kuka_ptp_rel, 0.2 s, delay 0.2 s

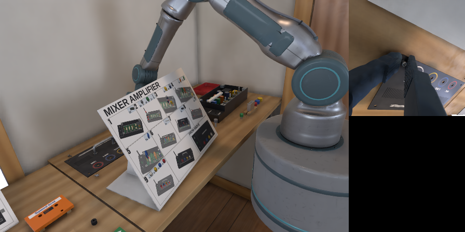R joints -9 47 99 30 41 -30, 573 167 814, -8 32 -94, -24 91 33, 12. Torso joints 160. Base. Camera -46 691 1282, 58 -69 -43, -78 -62 -7

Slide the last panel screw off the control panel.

PTP_REL {A1 -0.03, A2 -0.09, A3 -0.02, A4 -0.06, A5 0.09, A6 0.11}
GRIP(7.5)
